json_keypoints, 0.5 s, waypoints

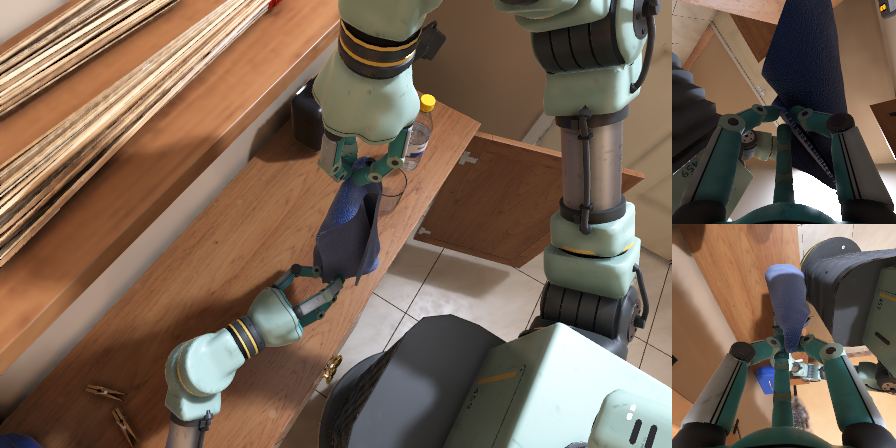R 391 -126 1246, 1 5 -100, -77 64 2, 0, tips 0 -5 147, 6 11 146, -7 0 146. L 374 -82 974, -32 -93 -17, 95 -33 -1, 15, tips 0 16 146, 13 -7 147, -13 -8 147. Camera 283 103 1615, 20 -39 -90, -83 -55 5
{"right": {"points": [389.6, -131.9, 1365.4, 398.7, -132.6, 1245.3, 383.1, -119.5, 1245.8], "thumb": [0.0, -4.8, 146.6], "index": [6.0, 11.4, 146.3], "middle": [-7.0, 0.3, 146.4]}, "left": {"points": [412.6, 29.5, 994.2, 390.5, -87.9, 973.4, 357.4, -76.4, 973.6], "thumb": [0.0, 16.1, 146.2], "index": [13.2, -7.4, 146.6], "middle": [-13.4, -7.7, 146.6]}}

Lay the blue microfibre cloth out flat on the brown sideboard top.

{"right": {"points": [389.6, -131.9, 1365.6, 417.7, -148.9, 1244.9, 364.0, -103.2, 1246.5], "thumb": [0.0, 28.7, 119.1], "index": [-29.1, -16.4, 107.8], "middle": [32.5, -19.0, 105.5]}, "left": {"points": [417.5, 27.7, 993.6, 388.3, -87.3, 972.8, 369.4, -80.8, 972.9], "thumb": [0.0, 8.5, 146.3], "index": [5.0, -2.8, 146.8], "middle": [-5.3, -2.9, 146.8]}}
